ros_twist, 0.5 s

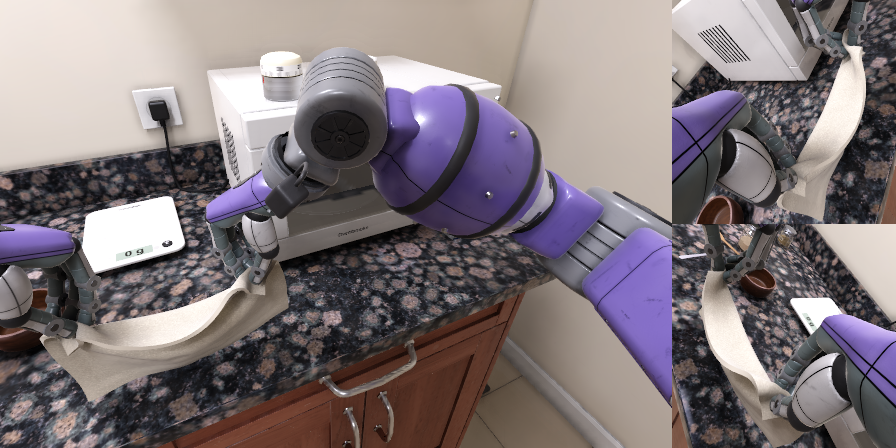R 482 -76 141, 0 0 -100, 77 64 0, 0, tips 16 42 122, 21 58 125, 4 56 124, -13 52 121. L 484 104 142, 0 0 -100, -77 64 0, 0, tips 17 -44 121, 21 -59 125, 4 -55 124, -12 -52 122. Camera 170 -37 412, 75 -35 -56, -42 -91 0

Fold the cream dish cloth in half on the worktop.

right_twist: {linear: {x: 0.027, y: 0.006, z: -0.045}, angular: {x: 0.00, y: 0.00, z: 0.00}}
right_gripper: {position: 0.000}
right_thumb: {thumb_x: 0.000, thumb_y: 0.000, thumb_z: 0.000}
right_index: {index_x: 0.000, index_y: 0.000, index_z: 0.000}
right_middle: {middle_x: 0.000, middle_y: 0.000, middle_z: 0.000}
right_ring: {ring_x: 0.000, ring_y: 0.000, ring_z: 0.000}
left_twist: {linear: {x: 0.025, y: 0.007, z: -0.047}, angular: {x: 0.00, y: 0.00, z: 0.00}}
left_gripper: {position: 0.000}
left_thumb: {thumb_x: 0.000, thumb_y: 0.000, thumb_z: 0.000}
left_index: {index_x: 0.000, index_y: 0.000, index_z: 0.000}
left_middle: {middle_x: 0.000, middle_y: 0.000, middle_z: 0.000}
left_ring: {ring_x: 0.000, ring_y: 0.000, ring_z: 0.000}
